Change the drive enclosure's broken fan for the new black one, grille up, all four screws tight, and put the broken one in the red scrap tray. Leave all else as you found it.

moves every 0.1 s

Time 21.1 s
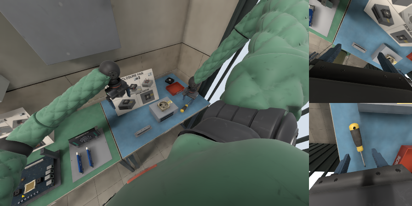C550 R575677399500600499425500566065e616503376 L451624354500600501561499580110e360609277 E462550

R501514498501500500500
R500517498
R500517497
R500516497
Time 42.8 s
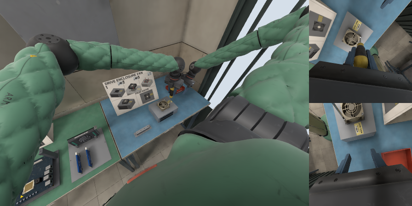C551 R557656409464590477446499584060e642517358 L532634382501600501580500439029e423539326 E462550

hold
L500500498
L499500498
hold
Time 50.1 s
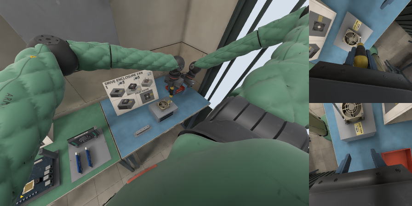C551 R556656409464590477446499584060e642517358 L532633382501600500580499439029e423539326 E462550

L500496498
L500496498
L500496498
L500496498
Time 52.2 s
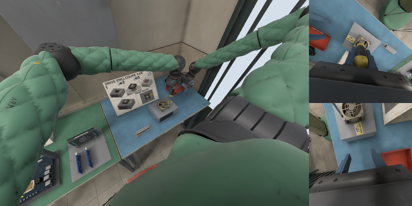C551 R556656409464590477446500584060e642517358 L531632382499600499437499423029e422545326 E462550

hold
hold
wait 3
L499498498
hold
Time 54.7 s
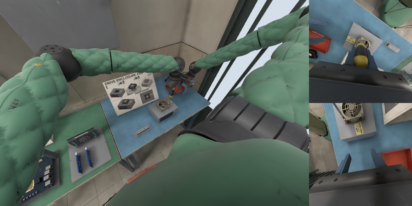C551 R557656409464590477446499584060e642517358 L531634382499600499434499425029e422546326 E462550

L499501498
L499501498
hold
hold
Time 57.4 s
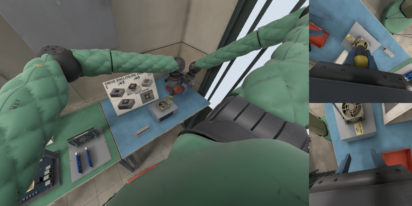C551 R557656409464590477446499584060e642517358 L532634382500600499449499414029e422547327 E462550

L500500498500492500500
L500500498500492500500
L499500498500492499500
L499500498500492499500
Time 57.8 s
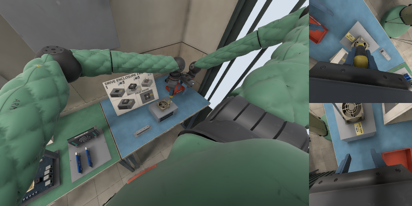C551 R557656409464590477446499584060e642517358 L532634382500600499460499408029e422547327 E462550

L500500498500492500500
L500500498500491500500
L500500498500491500500
L500500499499492500500
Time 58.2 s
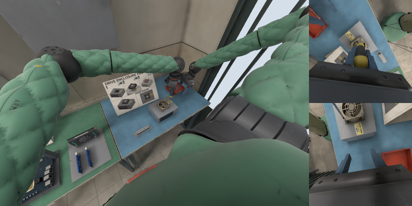C551 R557656409464590477446499584060e642517358 L532634382500600500472500404029e422547326 E462550

L500500499499492500500
L499500498500491499500
L499500497501492499500
L500500498500492500500
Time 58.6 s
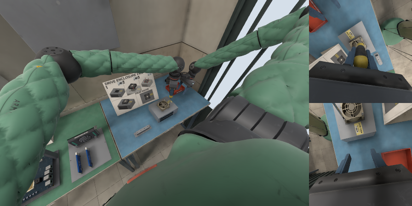C551 R556656409464590477446499584060e642517358 L532634382501600499483499401029e421548326 E462550

L500500498500492500500
L500500498500491500500
L500500498500491500500
L500500498500492500500
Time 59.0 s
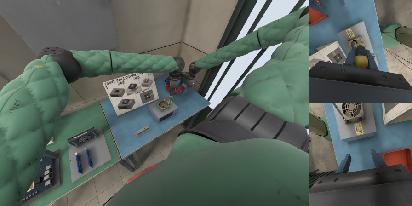C551 R557656409464590477446499584060e642517358 L532634382500600499496499400029e422548327 E462550

L501500498500492500500
L499500498500492499500
L499500498500492499500
L499500498500492499500
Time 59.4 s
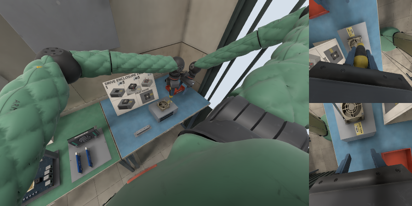C551 R557656409464590477446499584060e642517358 L532634382501600499507499400029e421548326 E462550

L500500498500491500500
L501500498500491500500
L501500498500492500500
L501500498500492500500
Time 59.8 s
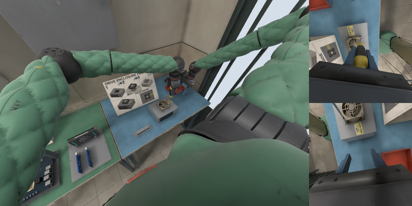C551 R557656409464590477446499584060e642517358 L532634382501600499520499402029e421548327 E462550

L499500498500492499500
L499500498500492499500
L501500498500492500500
L501500498500492500500
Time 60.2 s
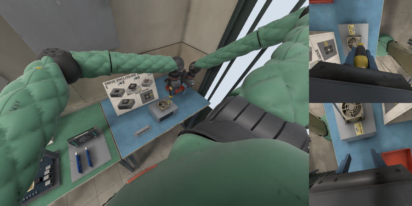C551 R557656409464590477446499584060e642517358 L532634382501600499531499405029e421548326 E462550

L501499498500492500500
L499499498500492499500
L501500498500491500500
L501500498500491500500
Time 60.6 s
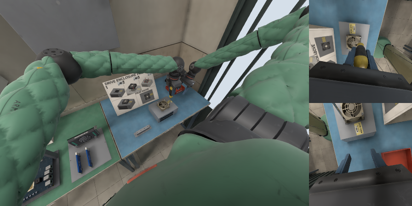C551 R557656409464590477446499584060e642517358 L532634382501600499543499410029e421549326 E462550

L501500498500492500500
L499500498500492499500
L500500498500492499500
L499500498500492499500
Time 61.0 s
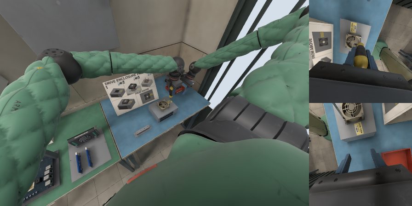C551 R557656409464590477446499584060e642517358 L532634382501600499554499416029e421549326 E462550

L500498498500500500500
hold
hold
hold
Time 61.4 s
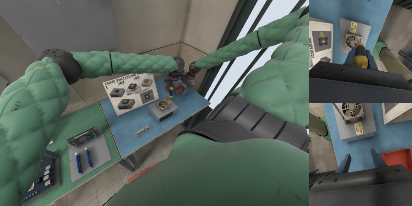C551 R557656409464590477446499584060e642517358 L532634382501600499554499416029e421549326 E462550

hold
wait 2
L500500499
L500501499
L500502498
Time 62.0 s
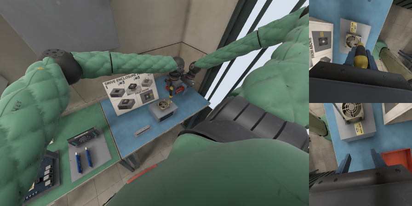C551 R557656409464590477446499584060e642517358 L532634382501600499554499416029e421549326 E462550

hold
L499501498
hold
hold
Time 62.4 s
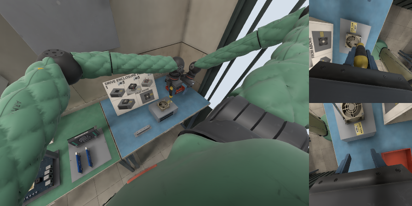C551 R557656409464590477446499584060e642518358 L532634383501600499554499416029e421549327 E462550

L500500498
hold
hold
hold
L500501498
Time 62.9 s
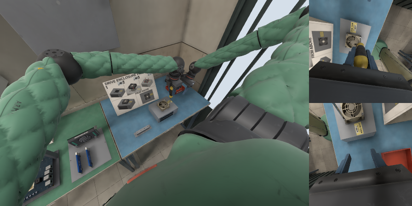C551 R557656409464590477446499584060e642517358 L532634382501600499554499416029e421549326 E462550

hold
L500502498
hold
L500502498500495500500
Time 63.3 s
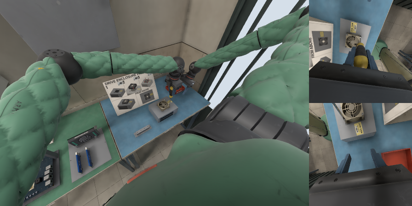C551 R557656409464590477446499584060e642517358 L532634383501600499554499416029e421549327 E462550

L500502498500488500500
L500502498500484500500
L499502498500483499500
L499502498500483499500
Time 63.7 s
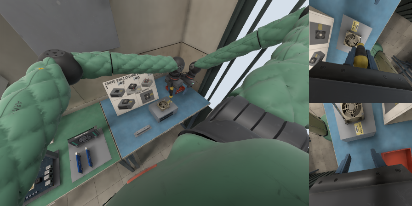C551 R557656409464590477446499584060e642518358 L532634383501600499569499428029e421550327 E462550

L500502499500482500500
L500502499500482500500
L500502497501483500500
L500502497501483500500
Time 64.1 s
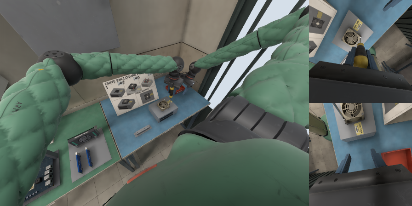C551 R557656409464590477446499584060e642518358 L532634383502600500585498448029e421550327 E462550

L500502499500482500500
L499502499500482499500
L500502499500482500500
L500502498501482500500
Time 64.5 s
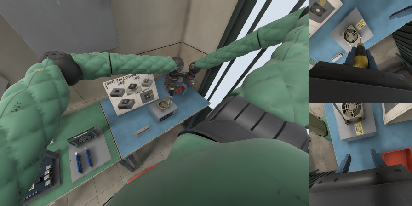C551 R557656409464590477446499584060e642518358 L532634383502600500596498472029e420551327 E462550

L500502498501483500500
L500501498501483500500
L500501499500482500500
L500502499500482500500
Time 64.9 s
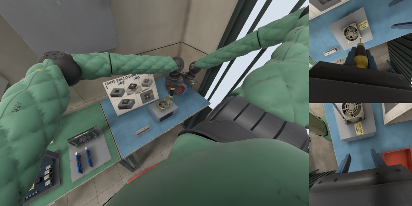C551 R557656409464590477446499584060e642518358 L532634383501600500600499497029e420551327 E462550

L499502498501482499500
L500502498501483500500
L500502499500483500500
L500502499500482500500
